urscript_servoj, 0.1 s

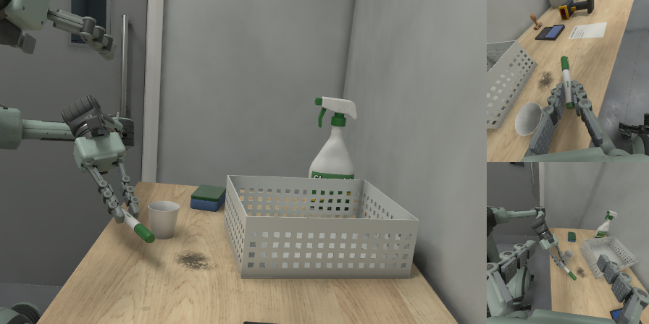R joints 87 59 -24 99 -53 89 -12, 443 -196 351, 26 87 -42, 96 -28 2, 116. L joints 82 37 -67 130 -119 67 36, 497 -68 74, 51 -63 -58, -82 -56 -11, 15. Torso joints 231. Camera 684 -923 393, 2 97 -24, 100 0 8
servoj([1.5203, 1.0277, -0.4133, 1.7359, -0.9171, 1.5619, -0.2099]) # right
rq_move(0) # right
servoj([1.4317, 0.6426, -1.1637, 2.2668, -2.0810, 1.1645, 0.6273]) # left
rq_move(221) # left
set_torso([0.231])

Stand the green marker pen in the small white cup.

servoj([1.5384, 0.6219, -1.1791, 2.2516, -2.0324, 1.2167, 0.4311]) # left
rq_move(255) # left
